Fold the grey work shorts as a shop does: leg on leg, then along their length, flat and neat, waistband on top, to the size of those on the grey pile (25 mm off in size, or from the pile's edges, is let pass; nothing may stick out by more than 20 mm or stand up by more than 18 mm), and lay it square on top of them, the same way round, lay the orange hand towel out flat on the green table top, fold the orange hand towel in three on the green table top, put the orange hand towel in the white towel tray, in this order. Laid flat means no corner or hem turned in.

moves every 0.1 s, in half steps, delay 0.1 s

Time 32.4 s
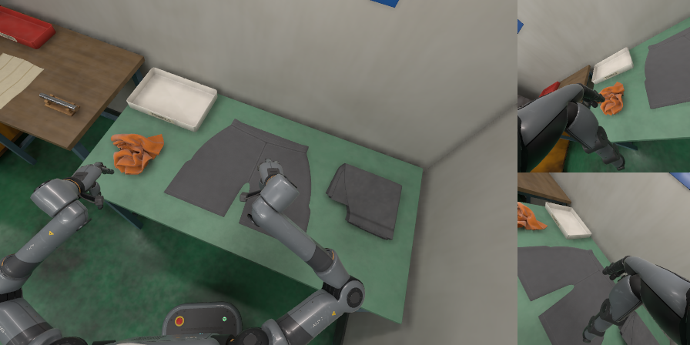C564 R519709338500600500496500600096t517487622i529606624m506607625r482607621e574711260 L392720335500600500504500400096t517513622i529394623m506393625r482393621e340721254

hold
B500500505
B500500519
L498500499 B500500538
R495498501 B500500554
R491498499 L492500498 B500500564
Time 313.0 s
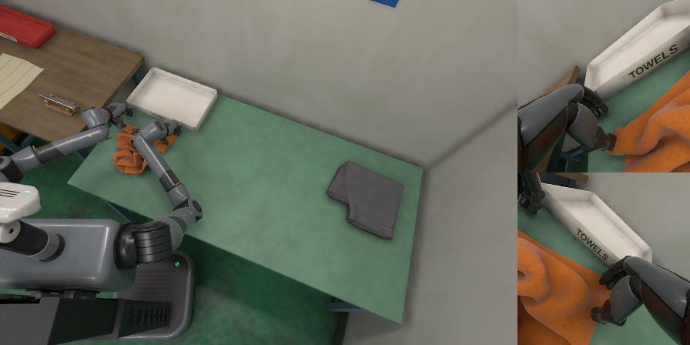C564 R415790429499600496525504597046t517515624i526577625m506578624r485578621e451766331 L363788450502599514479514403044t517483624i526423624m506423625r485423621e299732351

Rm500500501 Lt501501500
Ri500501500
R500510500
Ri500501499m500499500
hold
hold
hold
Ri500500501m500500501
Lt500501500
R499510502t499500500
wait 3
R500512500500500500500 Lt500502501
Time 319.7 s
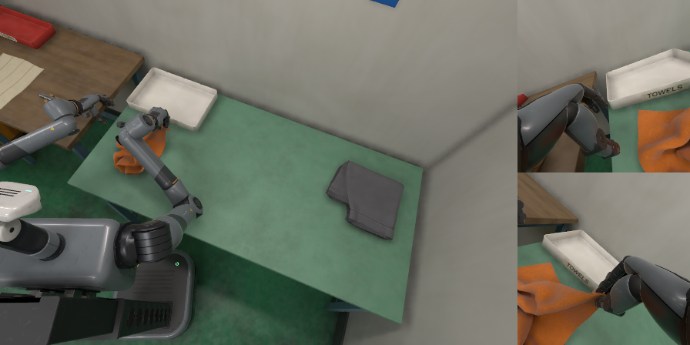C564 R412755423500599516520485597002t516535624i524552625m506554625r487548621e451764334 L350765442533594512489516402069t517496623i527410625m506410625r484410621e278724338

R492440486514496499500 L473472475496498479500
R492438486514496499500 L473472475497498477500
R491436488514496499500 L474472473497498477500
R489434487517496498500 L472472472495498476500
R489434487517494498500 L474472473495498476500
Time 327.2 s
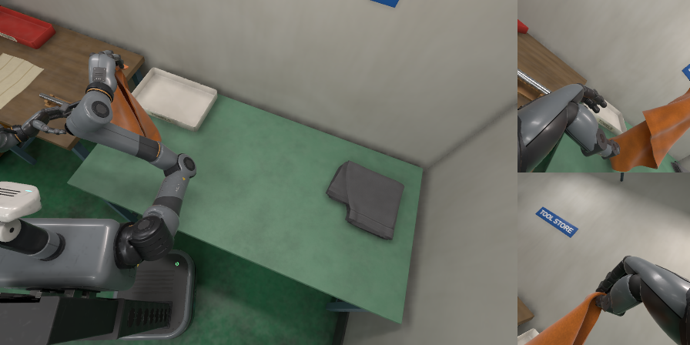C564 R399667412499565576499424565001t517536624i524553626m506555626r487548621e446731360 L331737408598518502502500400069t517496623i527410625m506410625r484410621e259726297

hold
hold
hold
hold
hold
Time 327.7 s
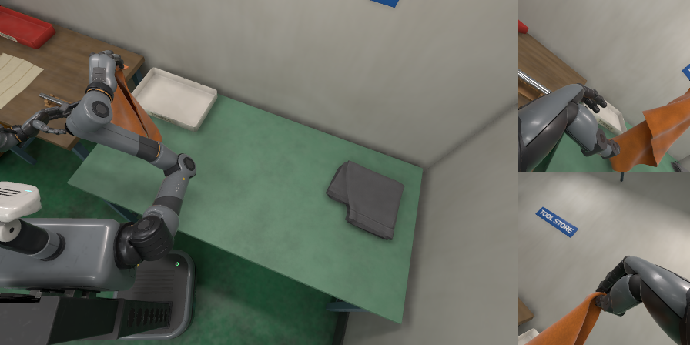C564 R399667412499565576499424565001t517536624i524553626m506555626r487548621e446731360 L331737408598518502502500400069t517496623i527410625m506410625r484410621e259726297

hold
R499498497500496500500
R499498497500494500500
R502498497500492500500
R501498498500490500500
R501498498502490501500
R501498498502490501500
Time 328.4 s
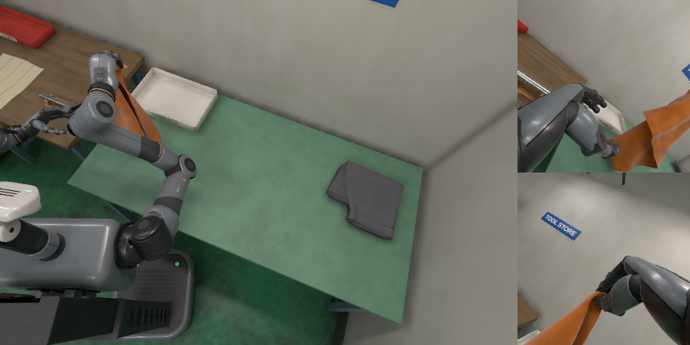C564 R399667412494565576494424565001t517536624i524553626m506554626r487548621e446733359 L331737408598518502502500400069t517496623i527410625m506410625r484410621e259726297

R500498496500488500500
R500498496500486500500
R502496497500486500500
R501496498500484500500
R501496498500482500500
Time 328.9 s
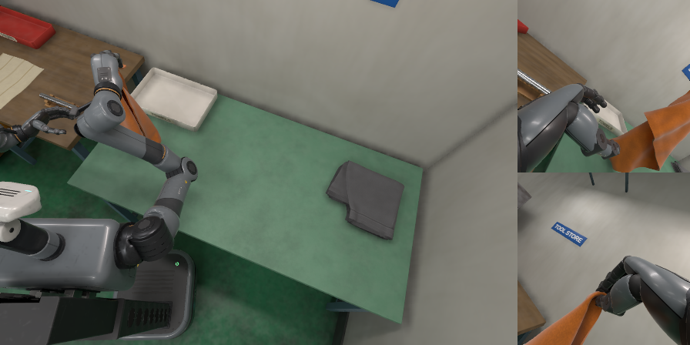C564 R399666411485565575487424564001t517536624i524553626m506554626r487548621e447735358 L331737408598518502502500400069t517496623i527410625m506410625r484410621e259726297

R500496496502480501500
R500496496502480501500
R500496496500478500500
R500496496500476500500
R500496496502474501500
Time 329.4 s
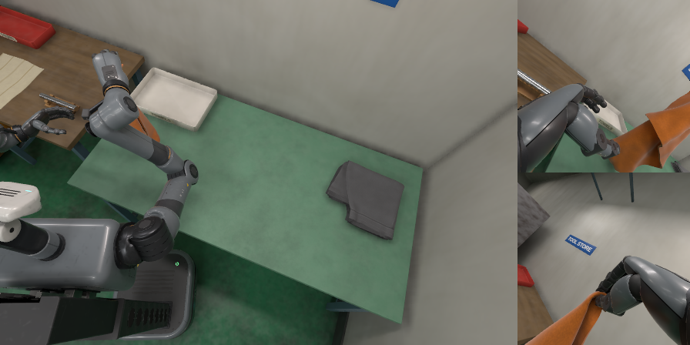C564 R398665410469565570473424559001t517536624i524553626m506554625r487548621e448737357 L331737408598518502502500400069t517496623i527410625m506410625r484410621e259726297

R502496497502474501500
R502494497500472500500
R499496497500470500500
R499496497500470500500
R500496500500470500500
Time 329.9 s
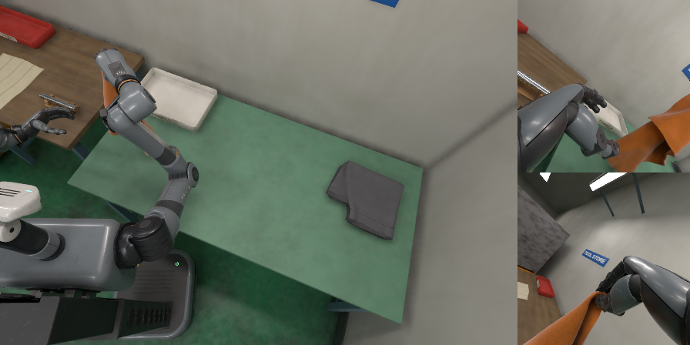C564 R398664409451564559459423550001t517536624i524553626m506554625r487548621e448738356 L331737408598518502502500400069t517496623i527410625m506410625r484410621e259726297

R499494497500468500500
R499494497500468500500
R498494499500468500500
R498494499500468500500
R498494499500468500500
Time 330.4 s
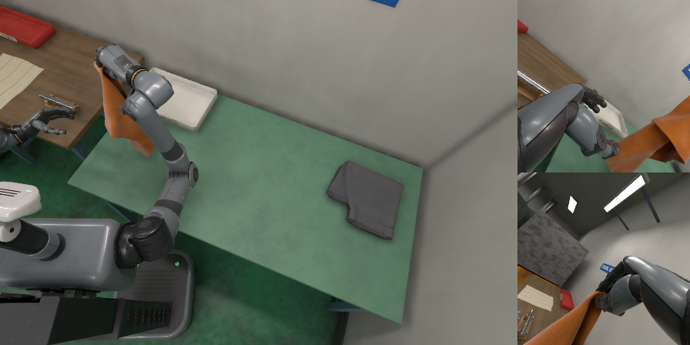C564 R397663408438565544447424537001t517536624i524553626m506554625r487548621e448736358 L331737408598518502502500400069t517496623i527410625m506410625r484410621e259726297

R498494499500468500500
R498494499500468500500
R499494497500470500500
R499496497500472500500
R498496499500474500500
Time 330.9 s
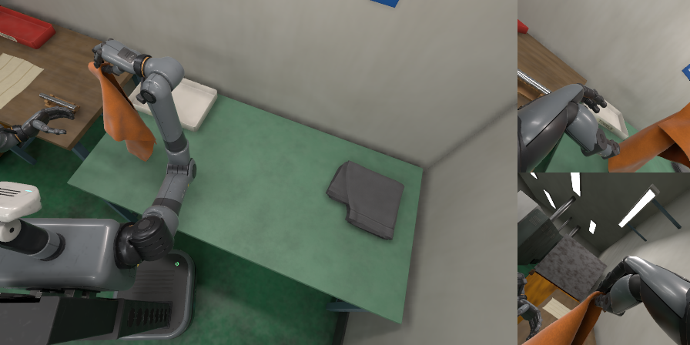C564 R396661407427565523438424519001t518536624i524553626m506554625r487548621e447731360 L331737408598518502502500400069t517496623i527410625m506410625r484410621e259726297

R497496501500474500500
R497494501500474500500
R498494499500476500500t503530487
R498496499500480500500
R498496499500482500500
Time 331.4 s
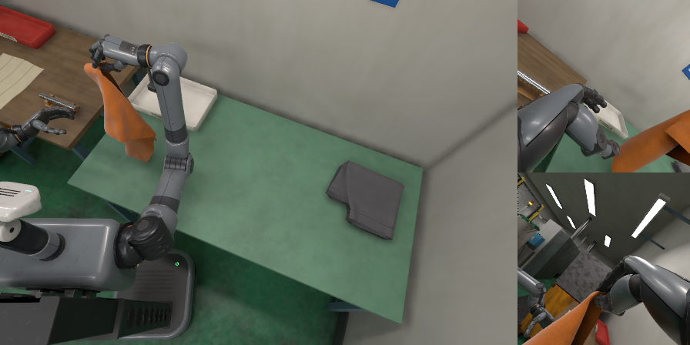C564 R395660407424564507436424505001t518536624i524553626m506554625r487548621e445725362 L331737408598518502502500400069t517496623i527410625m506410625r484410621e259726297

R500498500500482500500
R498496499500484500500
R498498499500486500500
R498498499500486500500
R498498499500486500500
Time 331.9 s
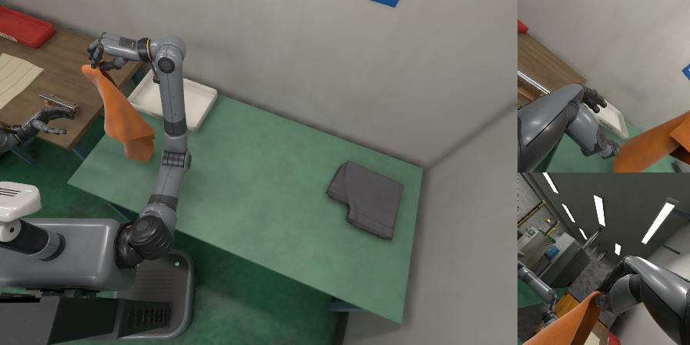C564 R395660406424564495436423496001t518536624i524553626m506553625r487548621e443720364 L331737408598518502502500400069t517496623i527410625m506410625r484410621e259726297

R500498500500488500500
R500498500500490500500
R500496500500492500500
R498498499500492500500
R498498499500492500500
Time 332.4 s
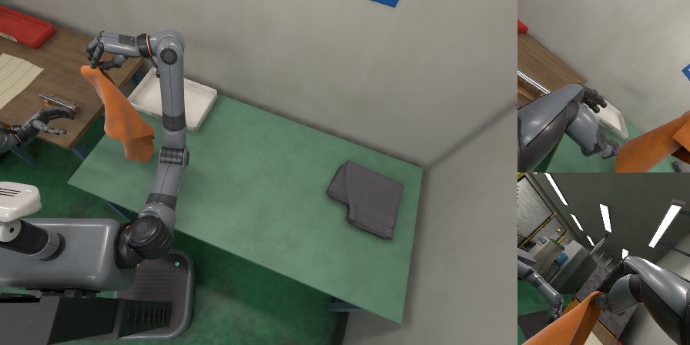C564 R394659406424564487437423489001t518536624i524553626m506553625r487548621e442717364 L331737408598518502502500400069t517496623i527410625m506410625r484410621e259726297

hold
hold
hold
hold
hold
R501500498
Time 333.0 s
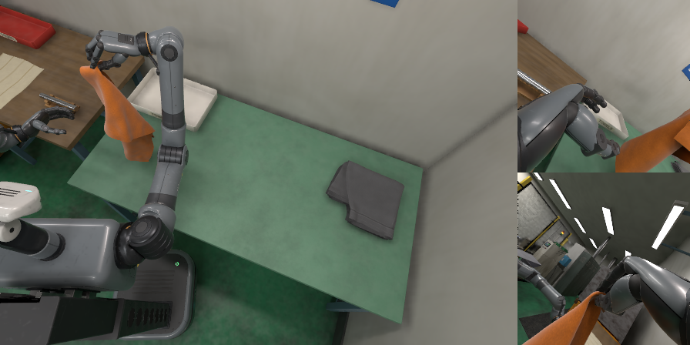C564 R394659406425564486437423488001t518536624i524553626m506553625r487548621e442716364 L331737408598518502502500400069t517496623i527410625m506410625r484410621e259726297

hold
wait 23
L505496503501504498500t500495500i500505500m500504500r500504500
L510492506499508497500t500489500i499511500m500510500r501510500
L511492509499510497500t500488500i499512500m500512500r501512500
L513492510499510497500t500489500i499510500m500512500r501511500
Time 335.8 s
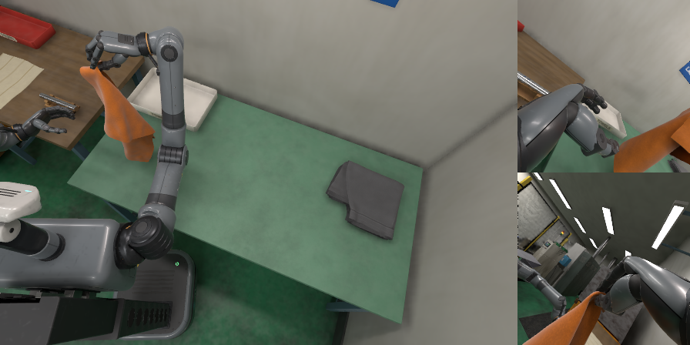C564 R394659406425564486437423488001t518536624i524553626m506553625r487548621e442716364 L333736409599516498498500400055t517489623i527418625m506417625r484417621e260728300

L515490511499512497500t500494500i500503500m500501500r500505500
L519486511499514497500t500501500i500501500m500502500
L521484512499518497500t500498500i500502500m500502500r500502500
L524482514500520496500t501492499i500506499m500505499
L529482514500522496500t500499500i500502500m500502500
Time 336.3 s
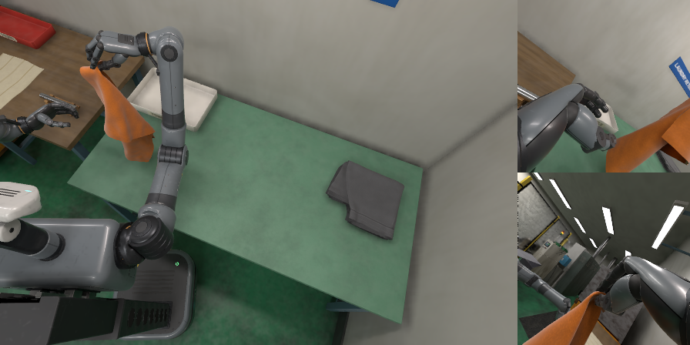C564 R394659406425564486437423488001t518536624i524553626m506553625r487548621e442716364 L338732412598513482482499402037t517480623i526426624m506426625r485426621e264732310

L531480514499524495500t500496500i500503500m500502500e525508556
L536478514499528495500t499502500i500498500m500499500e529506561
L539476513500530493500e535508562
L541476510499530495500i500498500m500499500
L543476506499532495500
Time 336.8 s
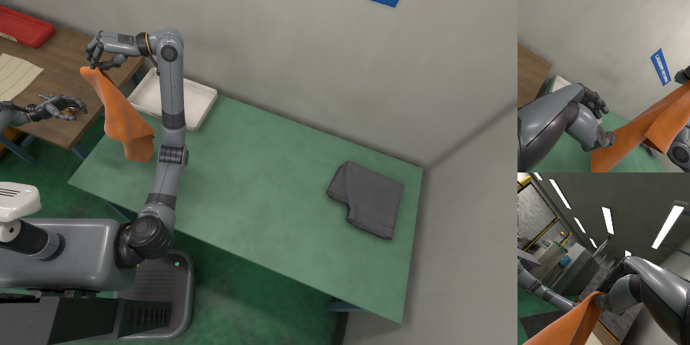C564 R394659406425564486437423488001t518536624i524553626m506553625r487548621e442716364 L348726414590507457457500410037t517480623i526426624m506426624r485426621e273734326

L544474505498534496500
L545472503498532496500
L545470498498532496500
L544474496498532496500
L541478494498528496500
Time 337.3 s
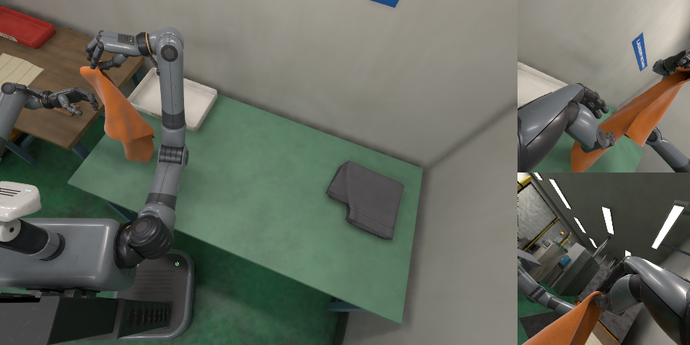C564 R394659406425564486437423488001t518536624i524553626m506553625r487548621e442716364 L358720414575503434434500425037t516480623i526426624m506426625r485426621e287732342

L537482492498526499500
L533488491498524499500
L530490492498520499500
L528494491499516497500
L525498489499512497500
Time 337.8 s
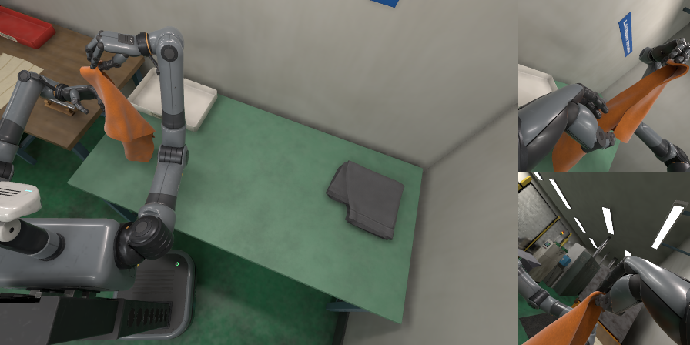C564 R394659406425564486437423488001t518536624i524553626m506553625r487548621e442716364 L367716411558501419419500442037t516480623i526426624m506426625r485426621e297729350

L520500482498508499500
L516500477e487504490
L514500476
L513498478
L509500484
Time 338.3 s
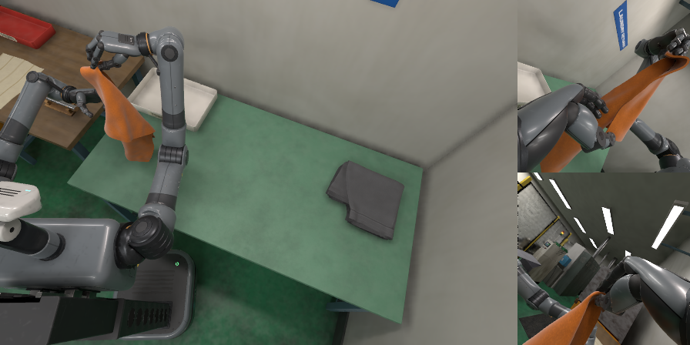C564 R394659406425564486437423488001t518536624i524553626m506553625r487548621e442716364 L372716406554500416416500446037t516480623i526426624m506426625r485426621e295731349

hold
hold
hold
hold
hold
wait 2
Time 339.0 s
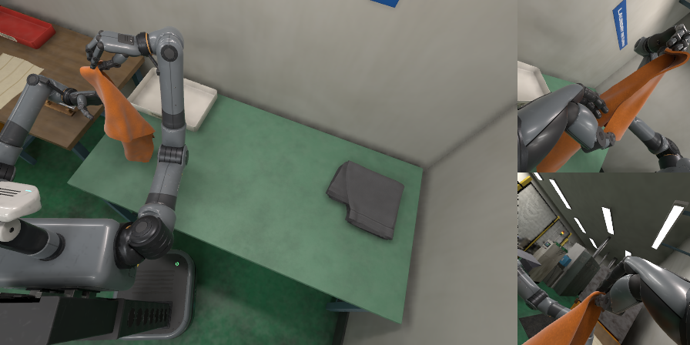C564 R394659406425564486437423488001t518536624i524553626m506554625r487548621e442716364 L372716404554499416416500446037t516480623i526426624m506426625r485426621e295731348

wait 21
L502498497
L504498493
L506500490
L507500488
L509500484
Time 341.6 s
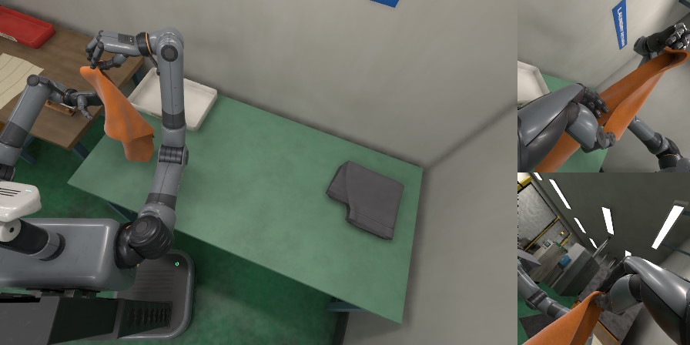C564 R394659406425564486437423488001t518536624i524553626m506554625r487548621e442716364 L374716402554500416416500446037t516480623i526426624m506426625r485426621e294732347

L513500482
L515500479502498501500
L514500476
L513500478
L514500480
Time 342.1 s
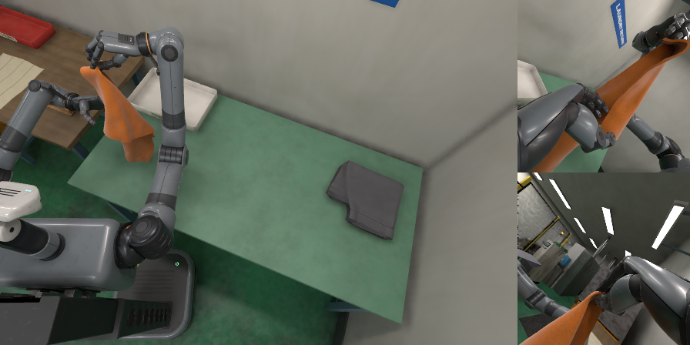C564 R394659406425564486437423488001t518536624i524553626m506554625r487548621e442716364 L377716397555500417417500445037t516480623i526426624m506426625r485426621e291734345

L512500484
L510500487
L506500490
L504500493
L502500497
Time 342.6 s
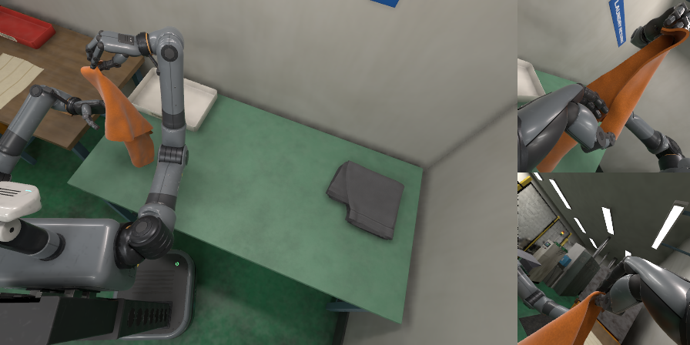C564 R394659406425564486437423488001t518536624i524553626m506554625r487548621e442716364 L379716394555500417417501445037t516480623i526426624m506426625r485426621e290736343

hold
hold
hold
hold
hold
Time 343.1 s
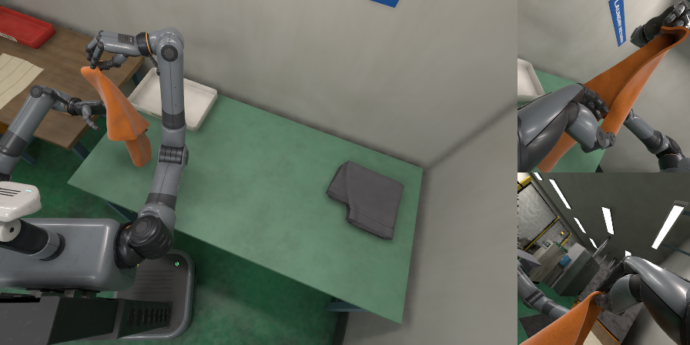C564 R394659406425564486437423488001t518536624i524553626m506554625r487548621e442716364 L379716394555500417417501445037t516480623i526426624m506426625r485426621e290736343

hold
L498500499
hold
hold
hold
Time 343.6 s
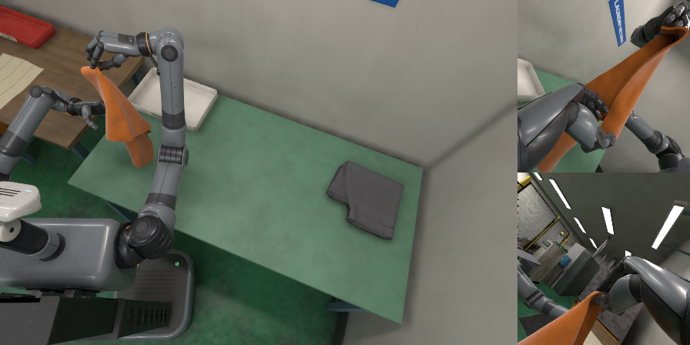C564 R394659406425564486437423488001t518536624i524553626m506554625r487548621e442716364 L379716393555500417417501445037t516480623i526426624m506426625r485426621e290736343

hold
hold
hold
R500498500500502500500 L495500504t500506500i500495500m500495500r499494500
R500498500500506500500 L492498509500498500500t500512500i501489500m500489500r499489500
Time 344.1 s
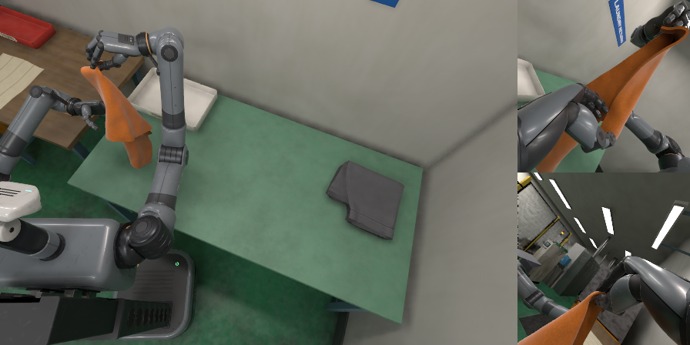C564 R394659406425564486437423488001t518536624i524553626m506554625r487548621e442716364 L379716394555500417417501445040t516481623i526425624m506424625r485425621e290736343

R500500500500508500500 L487498514500496500500t500516500i501485500m500485500r499486500
R501500498500508500500 L485500514499496502500t500514500i501487500m500487500r499487500
R501500498500508500500 L484500516499496502500i501492500m500492500
R501498498500510500500 L483498518500494500500
R500498500498512499500 L482498519500494500500
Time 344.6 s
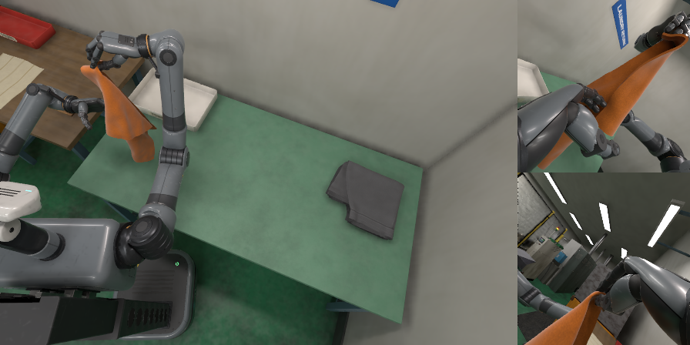C564 R394659406424564491436423492001t518536624i524553626m506554625r487548621e443719364 L375716398558500419419500442074t516499623i528408625m506408625r483408621e290735343

R499500497500514500500 L480500518500494500500r500499500
R499500497500516500500 L477500519500492500500
R499500497500516500500 L476500518500490500500
R500498496500518500500 L472500516500486500500
R500500496500520500500 L470500515500484500500e474494480
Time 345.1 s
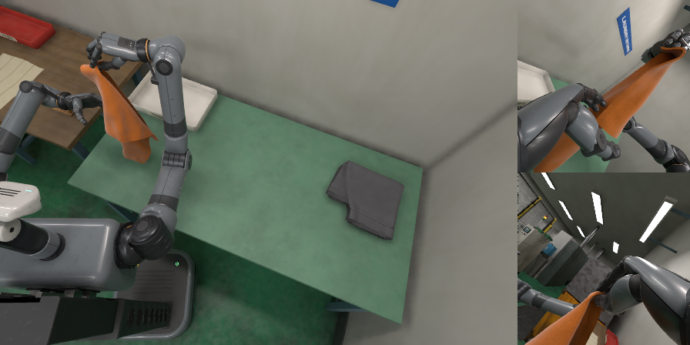C564 R394659406424564502436424502001t518536624i524553626m506554625r487548621e445723363 L370716403564500423423500436075t516500623i528407625m506407625r483407621e287734342

R500500496500522500500 L468498516500482500500
R498500496500524500500 L469498514500480500500
R499498497500524500500e500520493 L470500512500478500500
R500498496500524500500 L471502511500478500500
R499500495500524500500 L473500507500480500500
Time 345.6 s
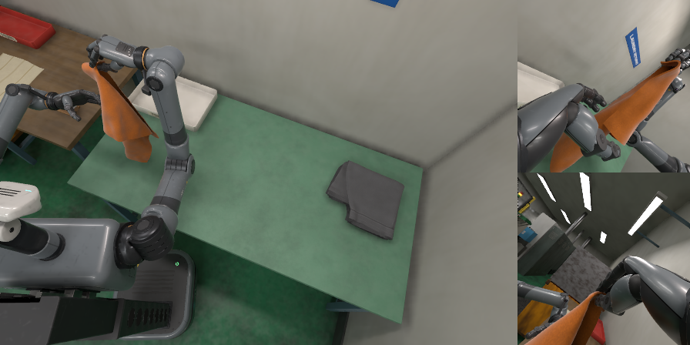C564 R394659406426565520438424517001t518536624i524553626m506554625r487548621e446729361 L361716408579500438438500421075t516500623i528407625m506407625r483407621e280733335

R499500497500526500500 L476498505500480500500
R499500497500526500500 L483498502500480500500
R500498496500524500500 L487500499500480500500
R499500497500522500500 L489500498500480500500
R499500497500522500500 L492500498500482500500
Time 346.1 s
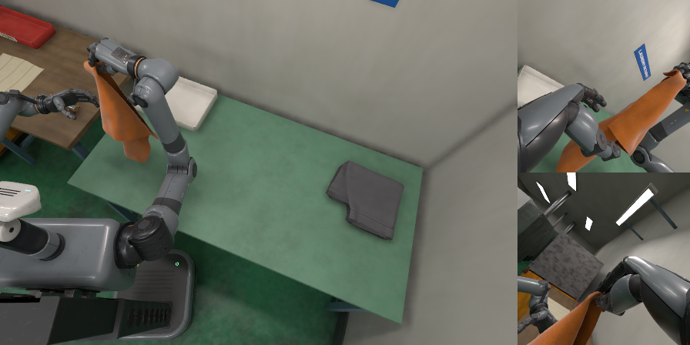C564 R394659406433564536443424531001t517537624i524553626m506554625r487548621e448732359 L357716410589500454454499411075t516500623i528407625m506407625r483407621e273733327

R498500496500520500500 L492500498500482500500
R499500497500518500500 L495500497500484500500
R498500499500516500500 L495500497500486500500
R498498499500514500500 L497500498500488500500
R499498497500512500500 L498500499500490500500
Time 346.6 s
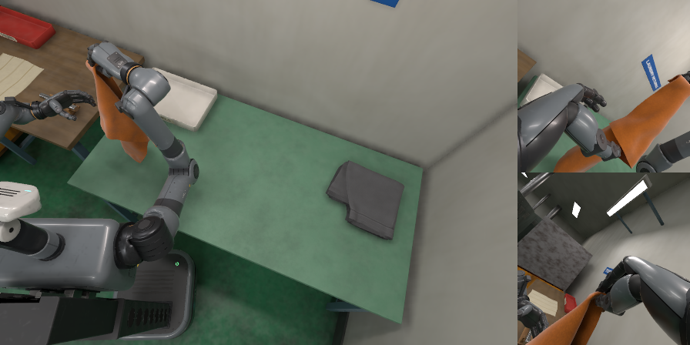C564 R394659406439565546448424539001t517537624i524553626m506554625r487548621e449733358 L355716410594501466466500406075t516500623i528407625m506407625r483407621e269732320

R499500497500512500500 L498498499500492500500
R500500500500510500500 L498500499500492500500
R500500500500508500500 L498500499500492500500
R499500497500508500500 L499500497500494500500e492490491
R501500498500508500500 L499500497500494500500e492490493
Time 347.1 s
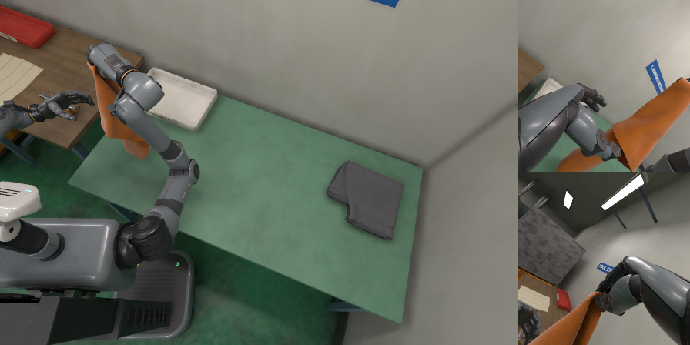C564 R394659406444564552453424544001t517537624i524553626m506554625r487548621e450734358 L355716410597501474474500403075t516500623i528407625m506407625r483407621e267731317

L501500498e496496495
R500498500
hold
hold
hold
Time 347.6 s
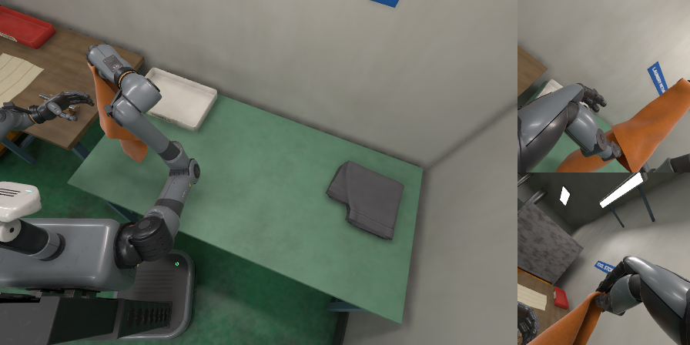C564 R394659406445564553454424545001t517537624i524553626m506554625r487548621e450733358 L355716410597501476476499403075t516500623i528407625m506407625r483407621e266730316

hold
hold
hold
hold
hold
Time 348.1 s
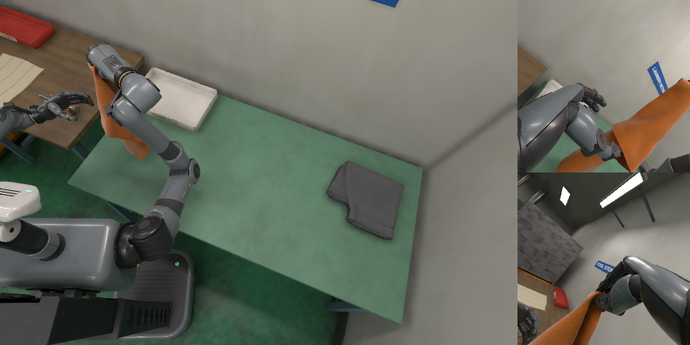C564 R394659406445564553454424545001t517537624i524553626m506554625r487548621e450733358 L355716410597501476476499403075t516500623i528407625m506407625r483407621e266730316

hold
hold
hold
hold
hold
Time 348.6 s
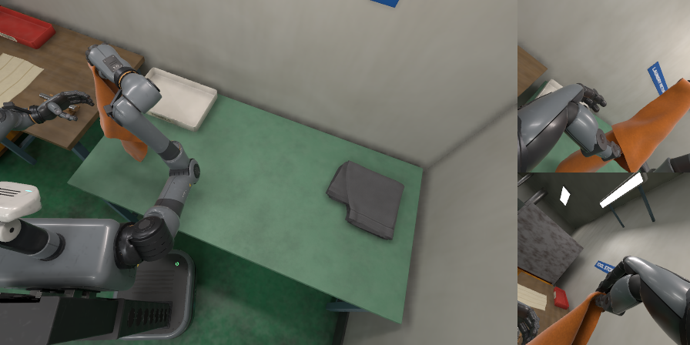C564 R394659406445564553454424545001t517537624i524553626m506554625r487548621e450733358 L355716410597500476476500403075t516500623i528407625m506407625r483407621e266730316

hold
hold
hold
hold
hold
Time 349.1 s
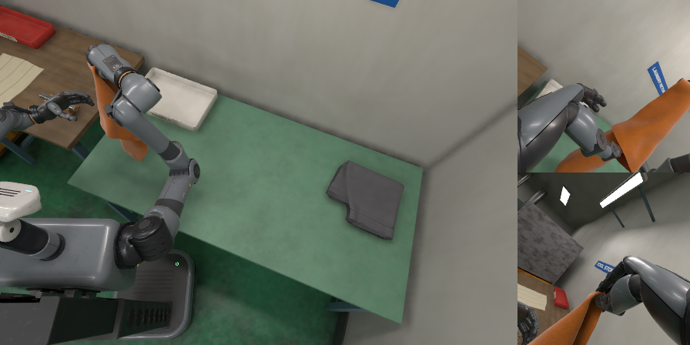C564 R394659406445564553454424545001t517537624i524553626m506554625r487548621e450733358 L355716410597500476476500403075t516500623i528407625m506407625r483407621e266730316

hold
hold
L504500498
L508500498
L512498495501498498500
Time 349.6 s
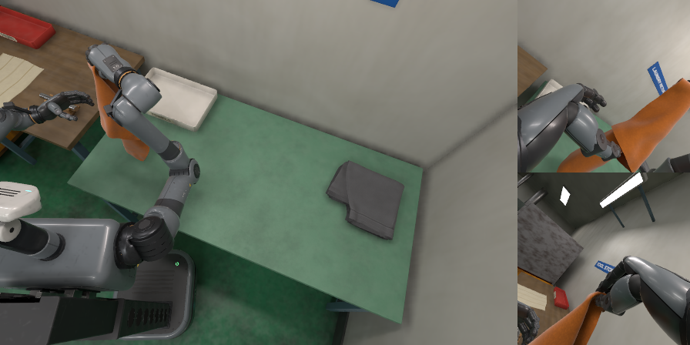C564 R394659406445564553454424545001t517537624i524553626m506554625r487548621e450733358 L356716409597501476476499403075t516500623i528407625m506407625r483407621e266730316

L515498495
L518500492500498500500
L521500492
L526500492500496500500
L528498491
